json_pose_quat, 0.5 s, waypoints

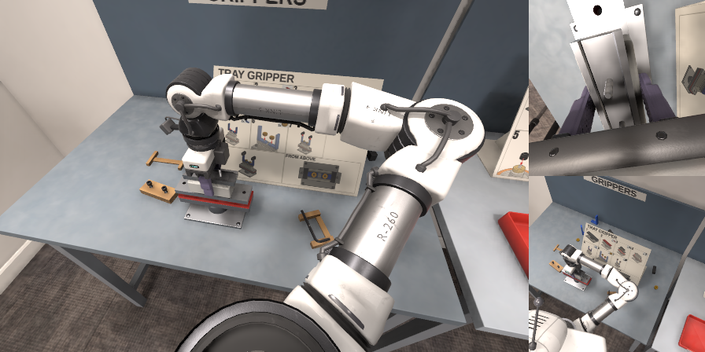R 628 89 103, 0 0 -100, 97 -26 0, 50. Base. Camera 249 -5 527, 67 -5 -74, -7 -100 0
{"arm": {"position": [0.628, 0.089, 0.103], "rotation": [0.001, 0.793, 0.609, 0.002], "gripper": 0.050}, "base": [0.000, 0.000, 0.000]}

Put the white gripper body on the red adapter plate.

{"arm": {"position": [0.627, 0.088, 0.101], "rotation": [0.000, 0.793, 0.609, 0.002], "gripper": 0.040}}
